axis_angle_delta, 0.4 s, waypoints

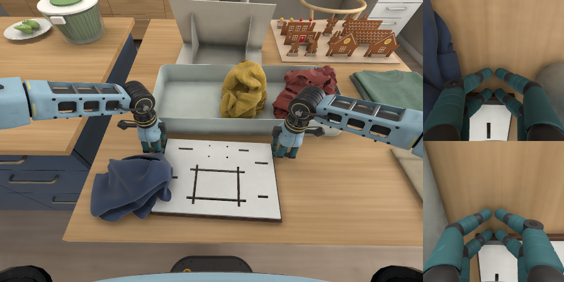R 475 -232 17, 0 0 -100, -100 4 0, 3, tips 19 -10 131, 19 10 131, -19 10 131, -19 -10 131. L 494 187 15, 0 0 -100, 100 -4 0, 3, tips 19 10 131, 19 -9 131, -19 -10 131, -19 10 131. Base. Head 0 55. Camera 126 1 580, 57 0 -82, 0 -100 0

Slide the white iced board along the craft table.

right position: -0.3 -6.1 0.0; rotation: -0.01 0.97 0.26 0.1; gripper: 0.3; thumb: 0.0 0.1 0.0; index: 0.0 0.0 0.0; middle: 0.0 0.0 0.0; ring: 0.0 -0.1 0.0
left position: -0.2 -6.8 -0.1; rotation: -0.90 0.15 -0.40 0.4; gripper: 0.3; thumb: 0.0 0.0 0.1; index: 0.0 0.0 0.0; middle: 0.0 -0.2 0.1; ring: 0.0 0.0 -0.1
base: 0.0 0.0 0.0
head: -0.1 -0.1
